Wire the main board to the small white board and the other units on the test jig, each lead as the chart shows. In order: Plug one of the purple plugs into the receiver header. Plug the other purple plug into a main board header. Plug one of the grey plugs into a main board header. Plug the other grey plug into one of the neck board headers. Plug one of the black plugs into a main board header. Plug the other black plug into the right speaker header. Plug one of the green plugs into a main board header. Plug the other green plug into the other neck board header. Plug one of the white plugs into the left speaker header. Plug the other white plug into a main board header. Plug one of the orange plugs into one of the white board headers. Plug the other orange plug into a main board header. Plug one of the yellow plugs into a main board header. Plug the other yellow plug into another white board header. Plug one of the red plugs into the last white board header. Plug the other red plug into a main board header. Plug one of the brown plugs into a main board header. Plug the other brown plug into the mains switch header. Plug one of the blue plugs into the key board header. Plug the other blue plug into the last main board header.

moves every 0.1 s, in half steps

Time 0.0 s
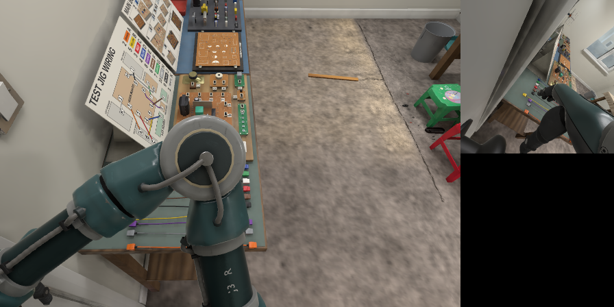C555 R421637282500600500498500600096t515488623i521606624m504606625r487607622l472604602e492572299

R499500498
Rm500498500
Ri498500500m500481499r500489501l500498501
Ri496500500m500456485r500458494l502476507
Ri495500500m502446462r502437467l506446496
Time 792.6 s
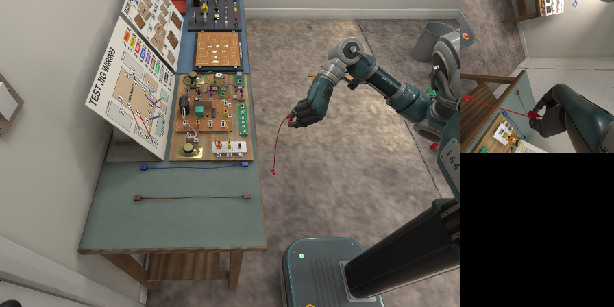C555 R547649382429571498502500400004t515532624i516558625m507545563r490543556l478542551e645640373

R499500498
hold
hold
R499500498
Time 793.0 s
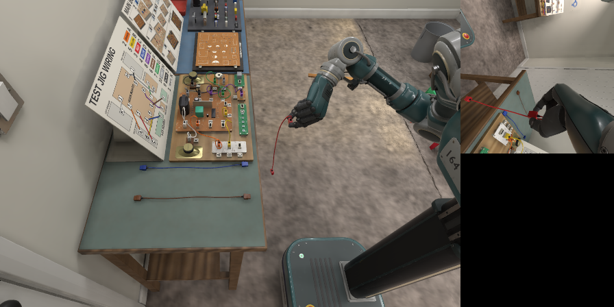C555 R547649382429571498502500400004t515532624i516558625m507545563r490543556l478542551e644640373

hold
hold
hold
hold
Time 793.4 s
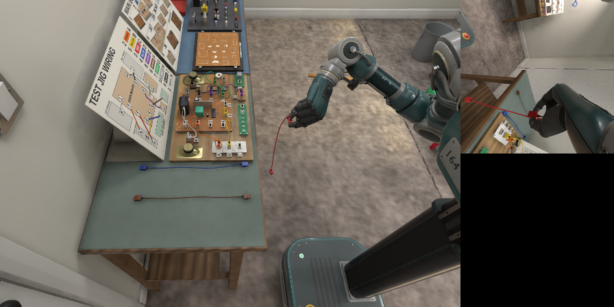C555 R547649382429571498502500400004t515532624i516558625m507545563r490543556l478542551e644640373

hold
hold
hold
hold
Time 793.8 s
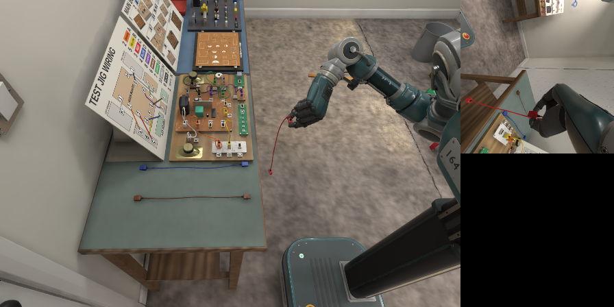C555 R547649382429571498502500400004t515532624i516558625m507545563r490543556l478542551e644640373

hold
hold
hold
hold
hold
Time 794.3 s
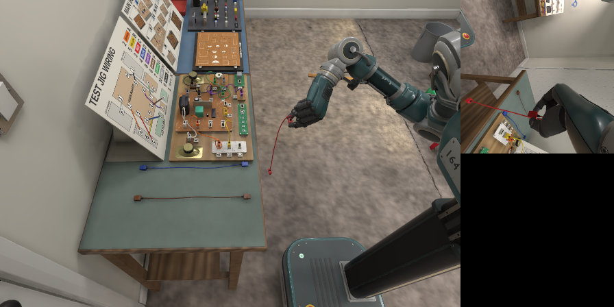C555 R547649382429571498502500400004t515532624i516558625m507545563r490543556l478542551e644640373

hold
R495504496
R493510495
R489518493
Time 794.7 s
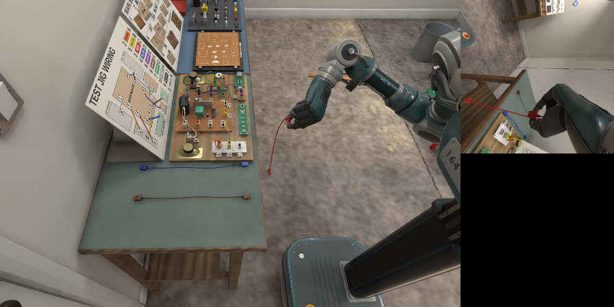C555 R546650382429570498502500400004t515532624i516558625m507545563r490543556l478542551e644640373

R486522492498500501500
R482528492
R479532491498500501500
R479534491496502500500
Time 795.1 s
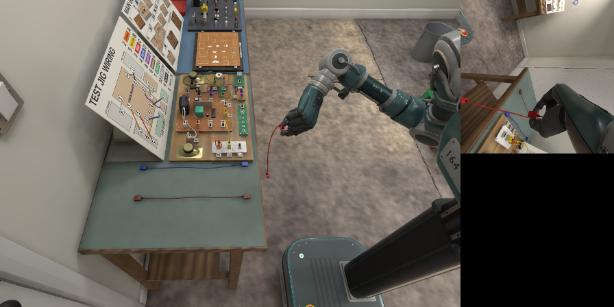C555 R542656380429570497502499400004t515532624i516558625m507545563r490543556l478542551e642642372

R479534491
R476532491498500501500
R473530490498500501500
R472528491498500501500
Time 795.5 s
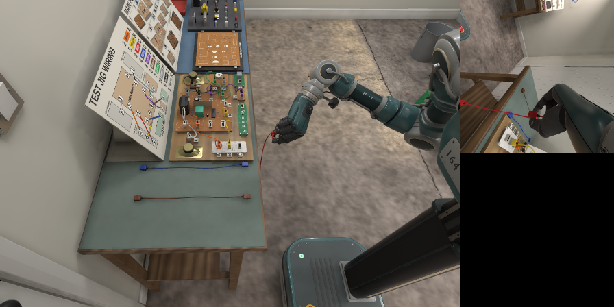C555 R536664378428570496502496400004t515532624i516558625m507545563r490543556l478542551e638644370

R471526494498500501500
R470524496
R467522496
R466520497e467514498
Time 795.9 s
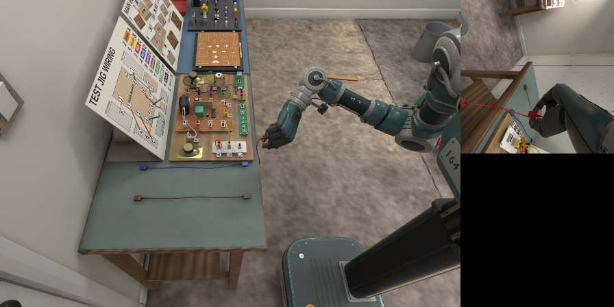C555 R529669378428569496502495400004t515532624i516558625m507545563r490543556l478542551e633646371

R465520495
R466522494
R467524496
R466522497
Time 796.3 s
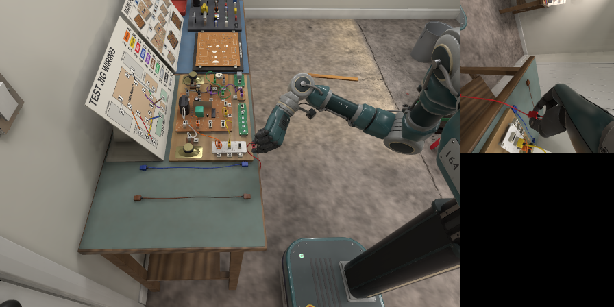C555 R521675377428569495502495400004t515532624i516558625m507545563r490543556l478542551e626649370

R466520497
R468518497
R475514496
R483510498
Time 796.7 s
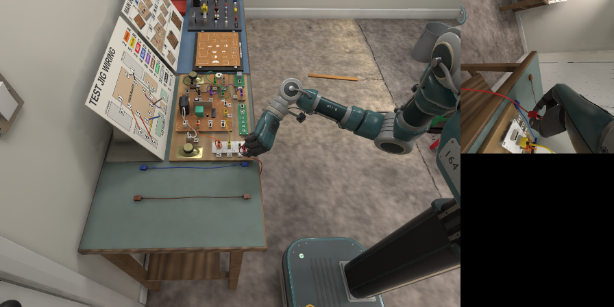C555 R515678377428569495502495400004t515532624i516558625m507545563r490543556l478542551e620650371

R487506498
hold
hold
hold
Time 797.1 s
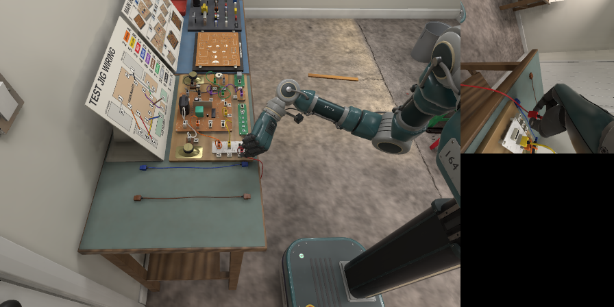C555 R513679377428569496502496400004t515532624i516558625m507545563r490543556l478542551e618650372

hold
hold
R503500498
hold
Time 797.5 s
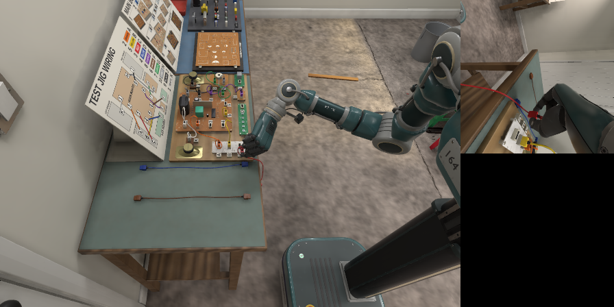C555 R514679377428569496502495400004t515532624i516558625m507545563r490543556l478542551e618650372

hold
hold
hold
R499498498
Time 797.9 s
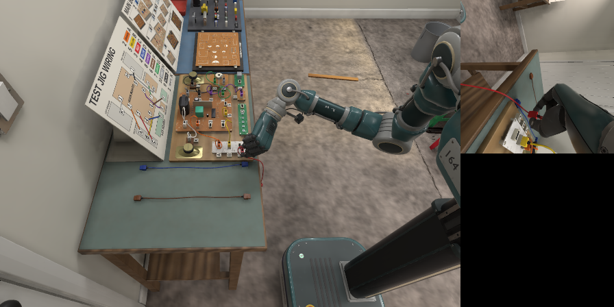C555 R514679377428569496502495400004t515532624i516558625m507545563r490543556l478542551e618650371

R496500500
R492502502
R490502503
R490500503
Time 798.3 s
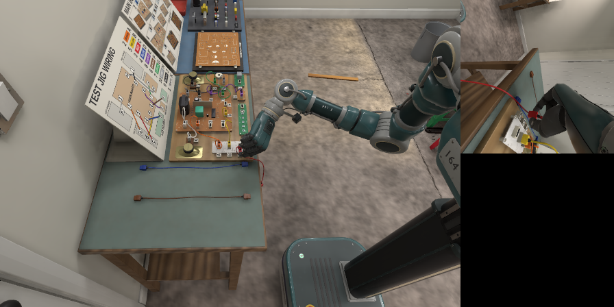C555 R512680378428569496502495400004t515532624i516558625m507545563r490543556l478542551e617650372

R490500503
R491500505498500501500
R494500506
R494500506
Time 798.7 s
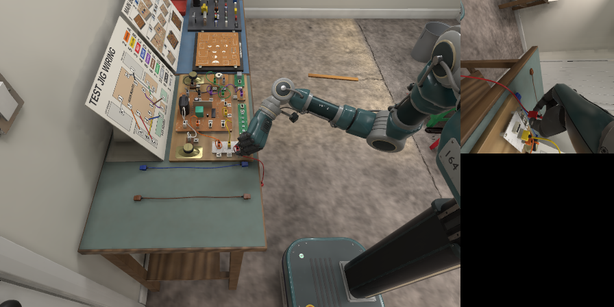C555 R510680379428569495502495400004t515532624i516558625m507545563r490543556l478542551e615650373

R495500507
R496500509
R499500510
R501500509
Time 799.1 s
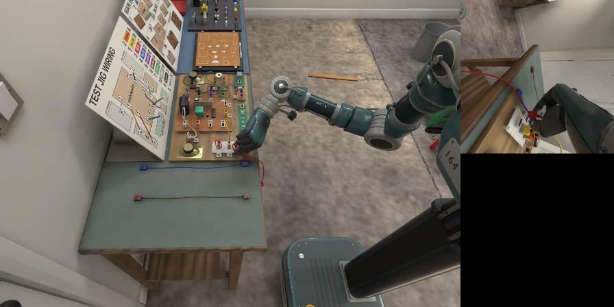C555 R509680382428569495502495400004t515532624i516558625m507545563r490543556l478542551e613650375

R502500511
R502500511
R502498511
R503498510e496500500
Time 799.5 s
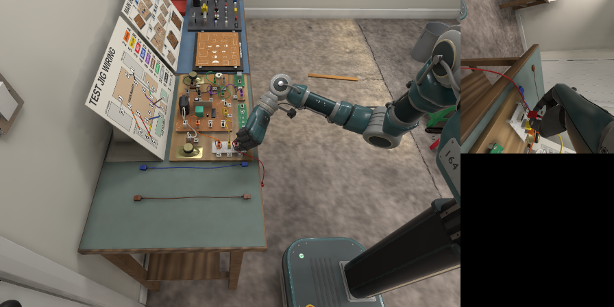C555 R509680384428569495502495400004t515532624i516558625m507545563r490543556l478542551e613650376

R505498509
R507500508
R507498508
R508498507
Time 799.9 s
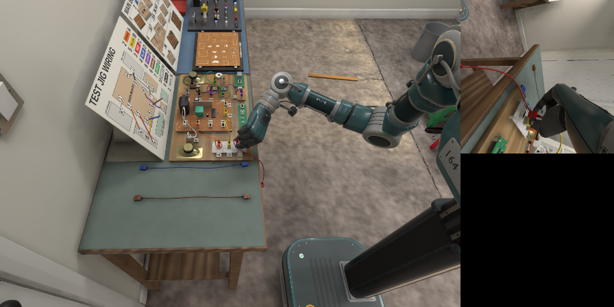C555 R510680386428569495502495400004t515532624i516558625m507545563r490543556l478542551e613649376

R508498507
R510498506
R511498503
R509498499
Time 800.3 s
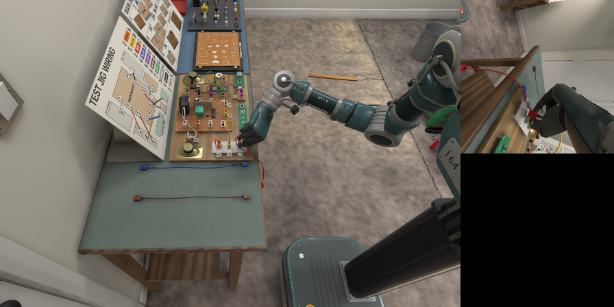C555 R512680388428569495502495400004t515532624i516558625m507545563r490543556l478542551e614649377

hold
R502498499
hold
hold
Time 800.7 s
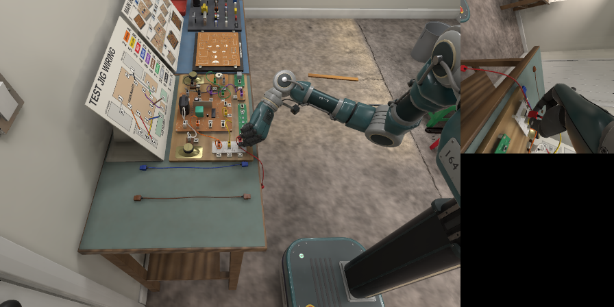C555 R512680388428569495502495400004t515532624i516558625m507545563r490543556l478542551e614649377

hold
hold
hold
hold
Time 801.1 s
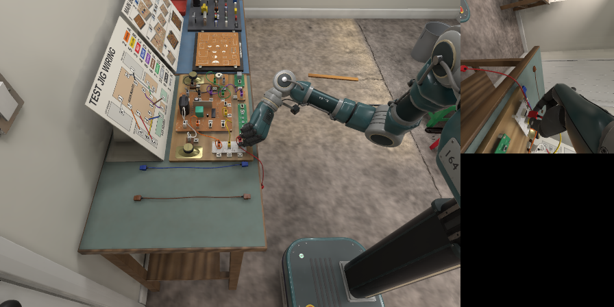C555 R512680388428569495502495400004t515532624i516558625m507545563r490543556l478542551e614649377

hold
hold
hold
R501500497
R501502497500498500500
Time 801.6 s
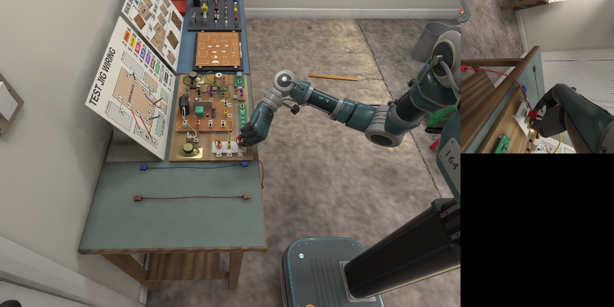C555 R512680388428569495502495400004t515532624i516558625m507545563r490543556l478542551e614649377

R501502497497496499500
R502502499
R502504499500496500500
R501504497500496500500
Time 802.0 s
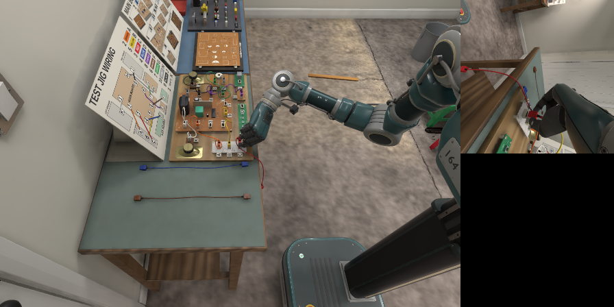C555 R512681388428569492504494400004t515532624i516558625m507545563r490543556l478542551e614649378

hold
hold
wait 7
R503500498
R503502498499504503500
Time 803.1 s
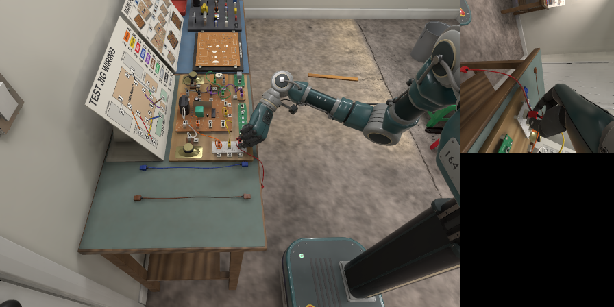C555 R512681388428569492505493400004t515532624i516558625m507545563r490543556l478542551e613649378

R503502498500506504500
R502500499
hold
R500500500
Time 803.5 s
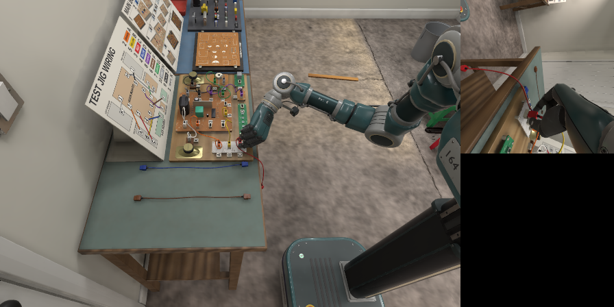C555 R512681388427568493503493400004t515532624i516558625m507545563r490543556l478542551e614649377

R502502499
R502502499
R502502499
R502504499
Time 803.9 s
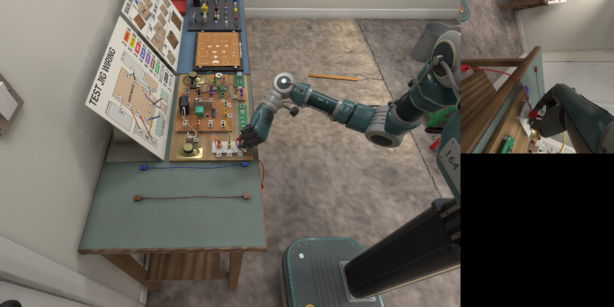C555 R512682388427568493503493400004t515533624i516558625m507545563r490543556l478542551e614649377

hold
R501504497
R502498499
R500498500
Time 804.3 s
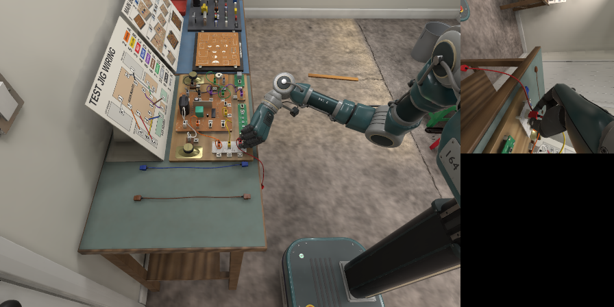C555 R512682388427568493503493400004t515533624i516558625m507545563r490543556l478542551e614649377

hold
hold
hold
hold
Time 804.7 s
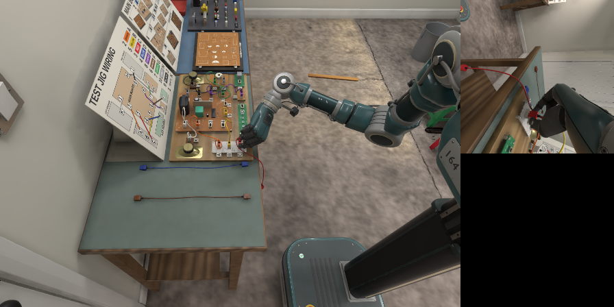C555 R512682388427568493503493400004t515533624i516558625m507545563r490543556l478542551e614649377

hold
hold
hold
hold
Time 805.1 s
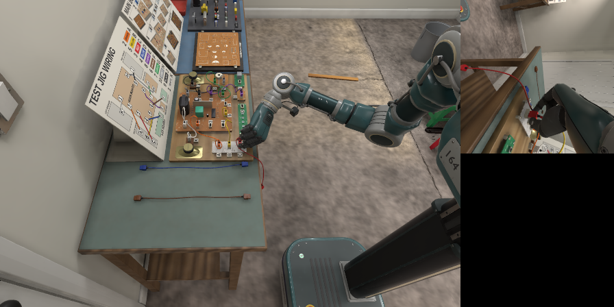C555 R512682388427568493503493400004t515533624i516558625m507545563r490543556l478542551e614649377

hold
hold
Rt503516495i503485495
Ri503484494
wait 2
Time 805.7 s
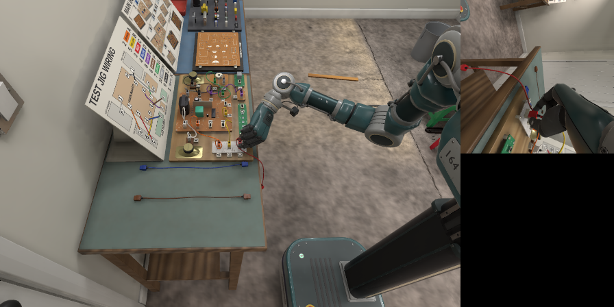C555 R512682388427568493503493400003t515533624i516559626m507545563r490543556l478542551e614649377

hold
R502502499497500499500
R503502498496502500500
R503504498496502500500
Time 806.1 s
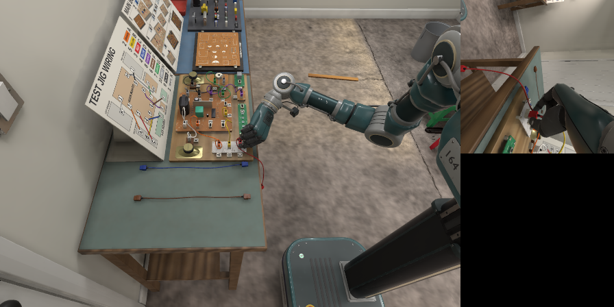C555 R512682388427568493502491400003t515533624i516559626m507545563r490543556l478542551e614649377

R502504496497502499500
R501504497497502499500
R501506497497502499500
R502506499497502499500
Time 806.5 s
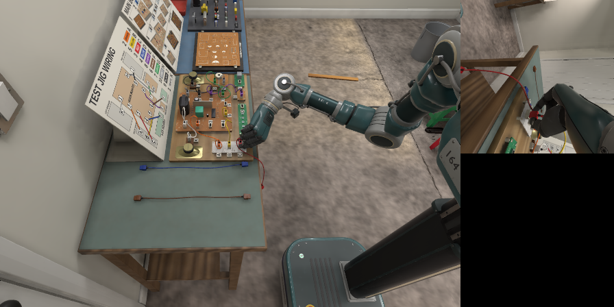C555 R512682388427568492501489401003t514534624i516559626m507545563r490543556l478542551e614649376

R502506499497502499500
R502506499497500499500t505515495
R502508499497500499500
hold
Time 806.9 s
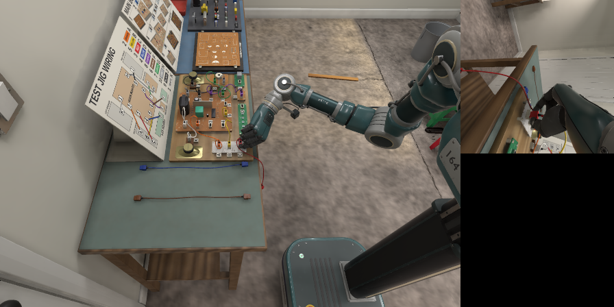C555 R513683388426567491500487401003t514534624i516559626m507545563r490543556l478542551e614649376

R502510496499502498500
hold
R502508496499500498500
R503510498497500499500t506515495
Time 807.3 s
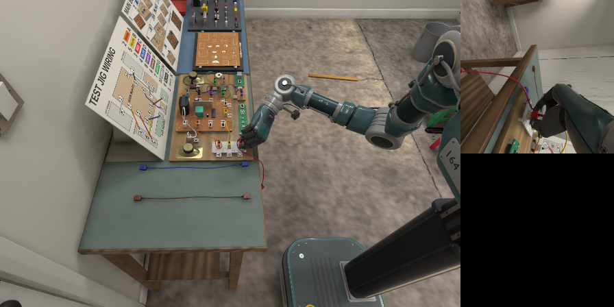C555 R513683388426567491499486401003t513534624i516559626m507545563r490543556l478542551e614649376

R503510498
R502510496499500498500
R501510497
R501508497499500498500
